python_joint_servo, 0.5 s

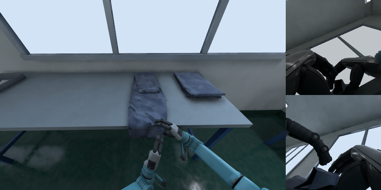R joints 23 29 -37 77 -13 60 49, 477 -77 15, 37 91 -21, 9 19 98, 32, tips 15 23 124, 21 70 125, 4 70 125. L joints 17 -2 -63 60 35 73 -37, 421 -91 -10, 93 -37 2, 2 0 -100, 46, tips 15 -16 124, 21 -77 125, 4 -77 126. Torso joints 227. Base. Head 0 40. Camera 187 0 490, 77 0 -64, 0 -100 0
right.servo_j([0.410, 0.511, -0.645, 1.342, -0.227, 1.042, 0.856])
right.gripper.move(0.032)
right.move_thumb(0.015, 0.023, 0.124)
right.move_index(0.021, 0.070, 0.125)
right.move_middle(0.004, 0.070, 0.125)
left.servo_j([0.290, -0.038, -1.097, 1.051, 0.609, 1.282, -0.641])
left.gripper.move(0.046)
left.move_thumb(0.015, -0.016, 0.124)
left.move_index(0.021, -0.077, 0.125)
left.move_middle(0.004, -0.077, 0.126)
torso.move(0.227)
base.move(0.000, 0.000, 0.000)
head.move(0.000, 0.699)

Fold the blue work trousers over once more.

right.servo_j([0.411, 0.510, -0.646, 1.339, -0.227, 1.043, 0.856])
right.gripper.move(0.031)
right.move_thumb(0.015, 0.024, 0.124)
right.move_middle(0.004, 0.071, 0.125)
left.servo_j([0.318, -0.039, -1.120, 1.036, 0.648, 1.284, -0.649])
